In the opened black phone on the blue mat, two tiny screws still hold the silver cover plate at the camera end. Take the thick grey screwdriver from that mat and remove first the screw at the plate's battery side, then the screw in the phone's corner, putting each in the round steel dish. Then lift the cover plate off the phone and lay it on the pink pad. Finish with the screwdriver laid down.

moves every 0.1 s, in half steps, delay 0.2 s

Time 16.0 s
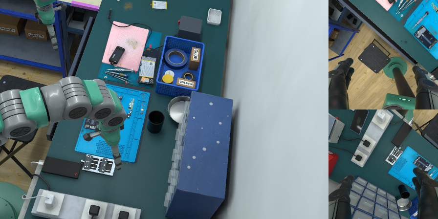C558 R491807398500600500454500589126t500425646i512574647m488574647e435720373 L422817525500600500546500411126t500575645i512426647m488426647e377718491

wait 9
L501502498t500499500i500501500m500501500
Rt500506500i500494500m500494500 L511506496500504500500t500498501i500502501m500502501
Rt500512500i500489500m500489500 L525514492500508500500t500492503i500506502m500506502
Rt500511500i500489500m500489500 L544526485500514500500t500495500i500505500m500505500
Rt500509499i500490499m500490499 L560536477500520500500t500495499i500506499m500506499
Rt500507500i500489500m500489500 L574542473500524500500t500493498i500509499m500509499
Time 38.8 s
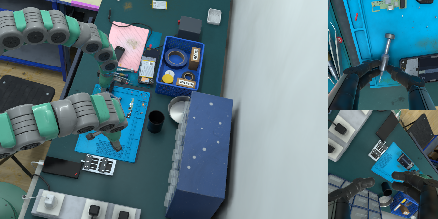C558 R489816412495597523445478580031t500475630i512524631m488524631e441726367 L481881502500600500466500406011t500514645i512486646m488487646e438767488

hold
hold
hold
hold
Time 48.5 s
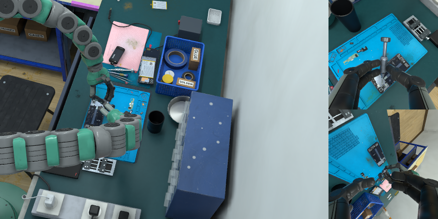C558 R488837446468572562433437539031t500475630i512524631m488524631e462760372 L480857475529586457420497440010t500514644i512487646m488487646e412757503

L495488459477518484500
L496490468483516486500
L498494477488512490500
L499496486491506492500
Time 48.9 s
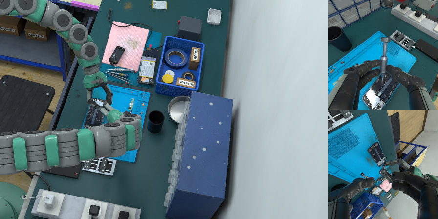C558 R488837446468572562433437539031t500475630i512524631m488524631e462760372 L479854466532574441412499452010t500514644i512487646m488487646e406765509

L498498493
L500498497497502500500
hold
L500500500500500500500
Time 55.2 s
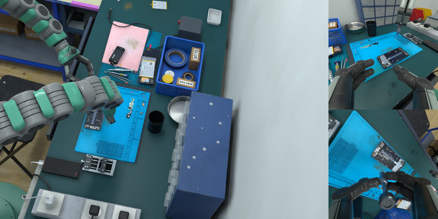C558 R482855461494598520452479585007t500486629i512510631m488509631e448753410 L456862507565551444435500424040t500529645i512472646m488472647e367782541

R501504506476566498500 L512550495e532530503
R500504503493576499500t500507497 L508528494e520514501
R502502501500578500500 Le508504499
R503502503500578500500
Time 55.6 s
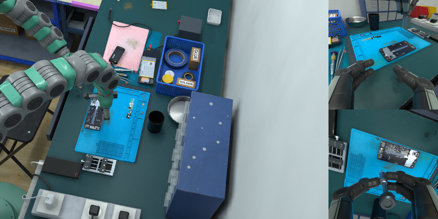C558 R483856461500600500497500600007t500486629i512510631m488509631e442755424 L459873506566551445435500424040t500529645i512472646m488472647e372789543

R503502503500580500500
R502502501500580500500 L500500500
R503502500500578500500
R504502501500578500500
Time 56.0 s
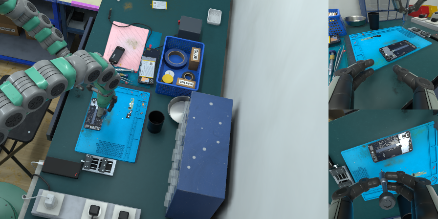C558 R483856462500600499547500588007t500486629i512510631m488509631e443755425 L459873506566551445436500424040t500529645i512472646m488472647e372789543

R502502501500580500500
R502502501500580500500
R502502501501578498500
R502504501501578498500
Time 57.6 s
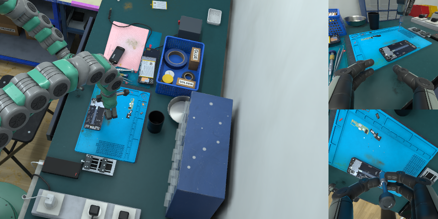C558 R485858462499600500531500405007t500486629i512510631m488509631e444758425 L459873506566552445436500424040t500529645i512472646m488472647e372789542

R503502500500578500500
R503506500500578500500
R502512501500574500500
R502524501500554500500
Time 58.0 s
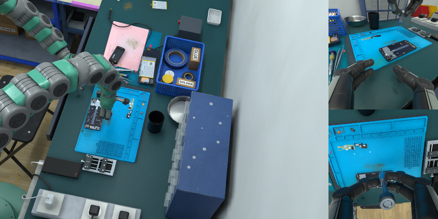C558 R486859463500600501473501404007t500486629i512510631m488509631e444758425 L459873506566552445436500424040t500529645i512472646m488472647e372789542

R502542501500526500500
R500546500t500506497i500491493m500497499
R498534499t500505498i500492494m500498500
R498518499
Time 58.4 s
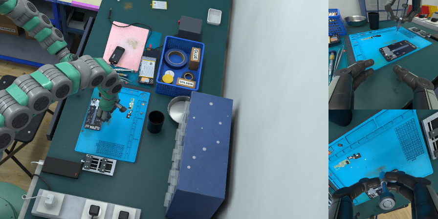C558 R486867463500600501444500417007t500486629i512510631m488509631e446763427 L459873506566552445436500424040t500529645i512472646m488472647e372789542

hold
hold
R500500500
hold
R500502500t500504498i500493495m500499499
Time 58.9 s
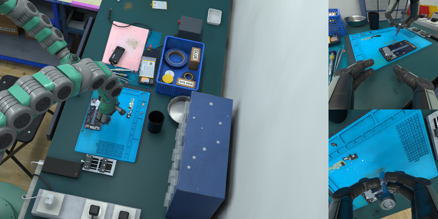C558 R486869463500600501444501417007t500486629i512510631m488509632e446764427 L459873506566552445436500424040t500529645i512472646m488472647e372789542

R500506500t500503499i500494496
R502510501t500502500i500495497
R502514501i500496498
R502518501
R500516503t500502499i500498499
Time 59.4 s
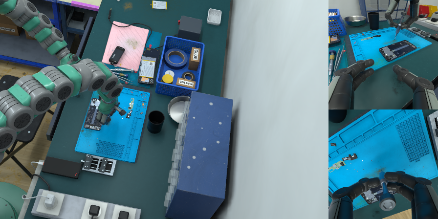C558 R486870463500600501444501417007t500486629i512510630m488509632e446765427 L459873506566552445436500424040t500529645i512472646m488472647e372789542

R502516504i500499500
R503516503
R502516501i500500501
R500516503t500501500
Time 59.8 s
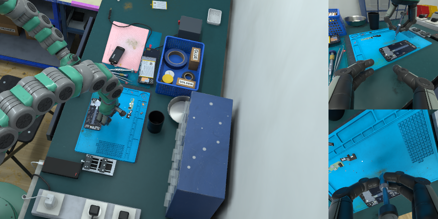C558 R486873464500600501444501417007t500485630i512508629m488511632e447767428 L459873506566552445436500424040t500529645i512472646m488472647e372789542

R500516503
R502518501
R500514500
Rm500499499
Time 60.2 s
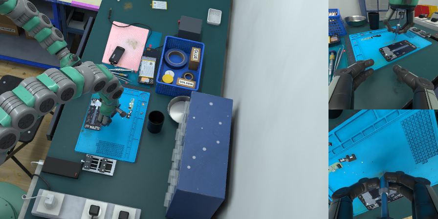C558 R487876464500600501444501417007t500485630i512509630m488510632e448770429 L459873506566552445436500424040t500529645i512472646m488472647e372789542

hold
hold
R500502500t500502499m500498499
R500504500
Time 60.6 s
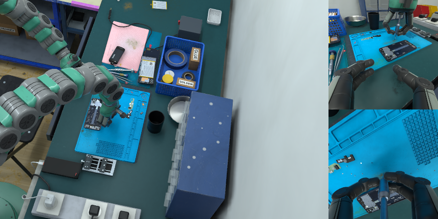C558 R487877464500600501444501417007t500485630i512509630m488510631e448771429 L459873506566552445436500424040t500529645i512472646m488472647e372789542

R500508500
R500510500
R500510500
R498512499i500499500
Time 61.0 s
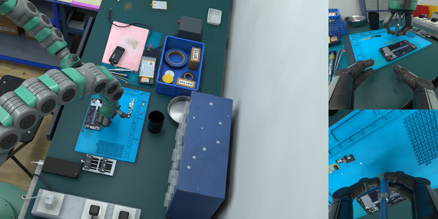C558 R487878464500600501444501417006t500486629i512509630m488509631e449771429 L459873506566552445436500424040t500529645i512472646m488472647e372789542

R498510499
Rt500501500m500498499
Ri500499500
hold
Rt500502499
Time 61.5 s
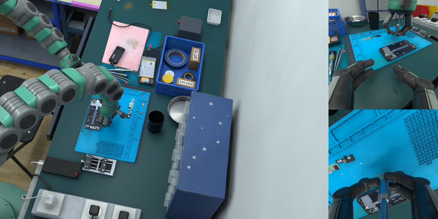C558 R487878464500600501444501417005t500487629i512508630m488508631e449771429 L459873506566552445436500424040t500529645i512472646m488472647e372789542

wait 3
Rt500499500i500502500m500502500
Rt500498500i500505500m500505500
Rt500498500i500506500m500506500
Rt500498500m500505500
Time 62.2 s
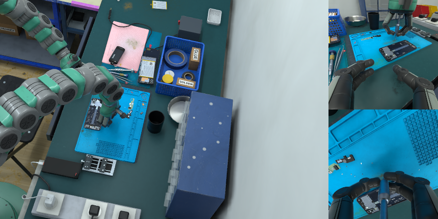C558 R487878464500600501444501417006t500486629i512509630m488509631e449771429 L459873506566552445436500424040t500529645i512472646m488472647e372789542

Rt500499500
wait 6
Rt500506500i500495500m500495500
hold
Rt500505500i500495500m500495500
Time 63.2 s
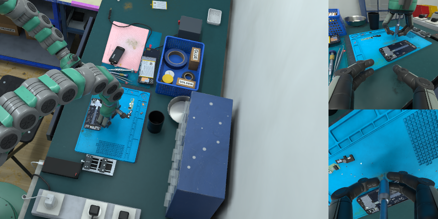C558 R487878464500600501444501417013t500484629i512514631m488515631e449771429 L459873506566552445436500424040t500529645i512472646m488472647e372789542

Rt500499500i500495500m500494500
Rt500498499i500495500m500494499
Rt500500499i500500499m500499499
Rt500504498i500500499m500499498
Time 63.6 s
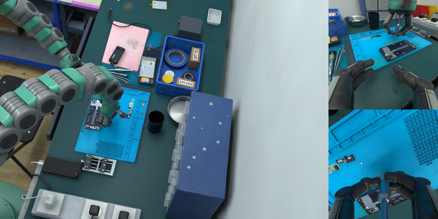C558 R487878464500600501444501417004t500487630i512508631m488508631e449771429 L459873506566552445436500424040t500529645i512472646m488472647e372789542

Rt500505498i500499498m500499498
hold
Rt500504498i500498499m500498499
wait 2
R498494499
R497484500
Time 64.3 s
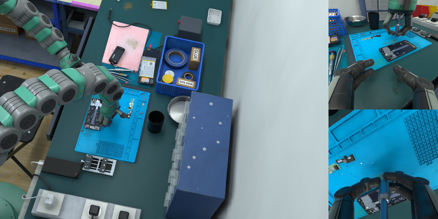C558 R487878465500600501444501417002t500488630i512507630m488508631e449771429 L459873506566552445436500424040t500529645i512472646m488472647e372789542

R495470512t500503498
R491462529499496502500
R484466557499492502500
R477480577500490500500
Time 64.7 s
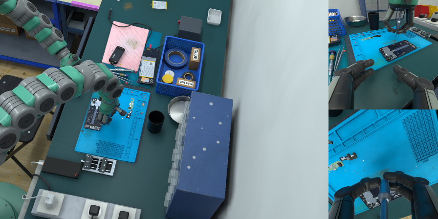C558 R486872467500600500445500416002t500488630i512508630m488508631e447769430 L459873506566552445436500424040t500529645i512472646m488472647e372789542

R476498573500490500500
R483506558500492500500
R489518532m500497498
R497522513501498498500
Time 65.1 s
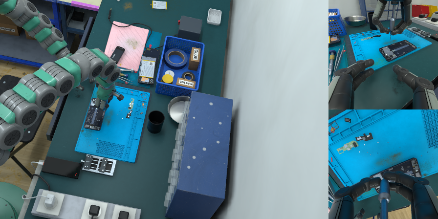C558 R481871481499600499451499413002t500488630i512508630m488508631e445773439 L459873506566552445436500424040t500529645i512472646m488472647e372789542

R500516500m500498498
R500504500
hold
Rm500498499
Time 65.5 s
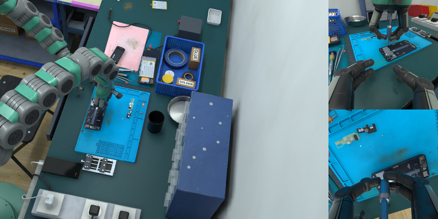C558 R481874483500600499452499412002t500488630i512508630m488508631e445776440 L459873506566552445436500424040t500529645i512472646m488472647e372789542

hold
hold
R502502501
R505506504
R505508504
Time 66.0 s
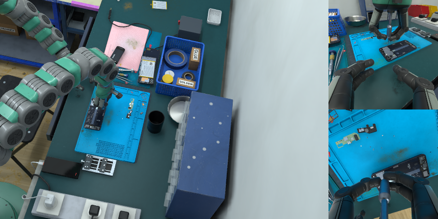C558 R481874483500600499452500412003t500488630i512508630m488509631e445776440 L459873506566552445436500424040t500529645i512472646m488472647e372789542

R502506501
R500504500
R500504500
R500504500
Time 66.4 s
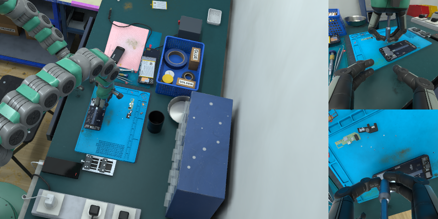C558 R482875484500600499452500412003t500488630i512508630m488509631e445777440 L459873506566552445436500424040t500529645i512472646m488472647e372789542

hold
R500502500
hold
hold
hold
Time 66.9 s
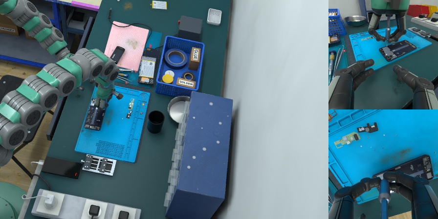C558 R482876484500600499452500412002t500489630i512508630m488509631e445778441 L459873506566552445436500424040t500529645i512472646m488472647e372789542

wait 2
R501504498
R501506498
R500508500
Rt500504498i500498499m500497498
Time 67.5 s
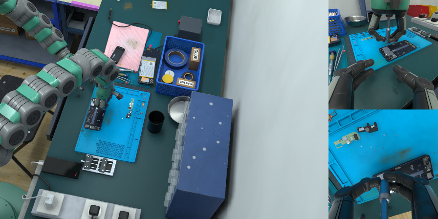C558 R482876484500600500452500412002t500489630i512508630m488509631e446778441 L459873506566552445436500424040t500529645i512472646m488472647e372789542

Ri500497499m500496498
hold
hold
hold
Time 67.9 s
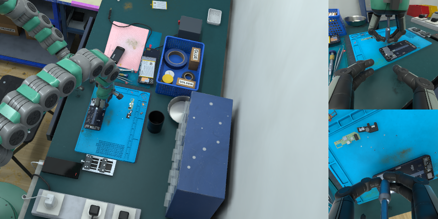C558 R482876484500600500452500412001t500489630i512507630m488508631e446778441 L459873506566552445436500424040t500529645i512472646m488472647e372789542

hold
Rt500501498i500500499m500499498
Rt500498499i500504500m500503499
Rt500496500i500507500m500506500
Rt500496500i500507500m500506500
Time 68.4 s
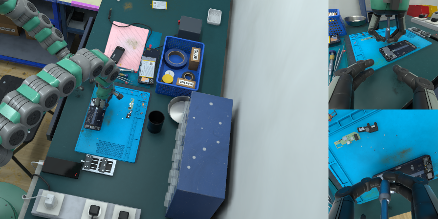C558 R482876484500600500452500412002t500489630i512507630m488509631e446778441 L459873506566552445436500424040t500529645i512472646m488472647e372789542

Rt500497500i500505500m500505500
Rm500502500
Ri500501500
hold
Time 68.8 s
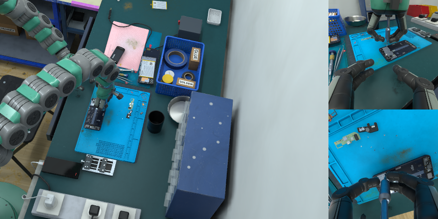C558 R482876484500600500452500412013t500485629i512514630m488515631e446778441 L459873506566551445436500424040t500529645i512472646m488472647e372789542

hold
hold
hold
hold
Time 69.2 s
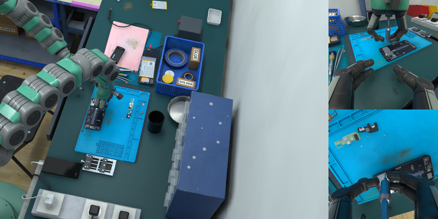C558 R482876484500600500452500412014t500484629i512515631m488515631e446778441 L459873506566552445436500424040t500529645i512472646m488472647e372789542

Rt500505500i500495500m500495500
hold
Rt500505500i500495500m500495500
Rt500504500i500495500m500495500
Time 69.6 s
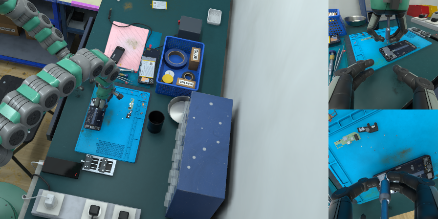C558 R482876484500600500452500412009t500486629i512513631m488513631e446778441 L459873506566552445436500424040t500529645i512472646m488472647e372789542

R498510499499486502500t500498500i500495500m500494500
R498510499499456502500i500495500m500494499
R496508499500434500500t500501498i500499499m500499498
R496508499500426500500t500505498i500498498m500497497
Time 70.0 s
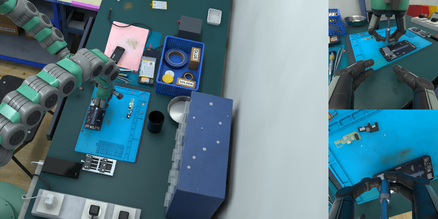C558 R482876484500600499459499409003t500488630i512507631m488509632e446778441 L459873506566552445436500424040t500529645i512472646m488472647e372789542

R496510499499424502500t500506498
R496510499500424503500
R497508497500424503500
R497510497500424500500
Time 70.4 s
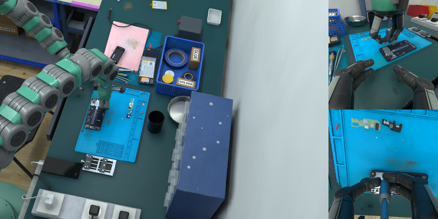C558 R481876484500600499505499400001t500489629i512506630m488508631e445779440 L459873506566552445436500424040t500529645i512472646m488472647e372789543

R497510497500424500500
R498510496499424502500
R498510496499424502500
R498510496502426501500
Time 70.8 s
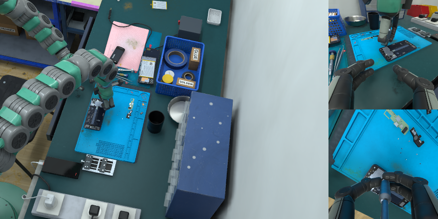C558 R480876484501600499557499418000t500490630i512506630m488508631e445779439 L459873506566552445436500424040t500529645i512472646m488472647e372789542

R498508496502424501500
R499508494499424502500
R501510496499424502500
R501510496500424503500
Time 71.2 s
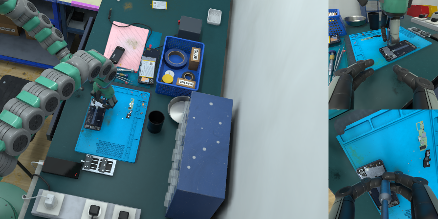C558 R480876483501600499594499467000t500490630i512506630m488508631e445781437 L459873506566551445436500424040t500529645i512472646m488472647e372789542

R499510494500424503500
R501510493499424502500
R501510496499424502500
R503510497500424503500
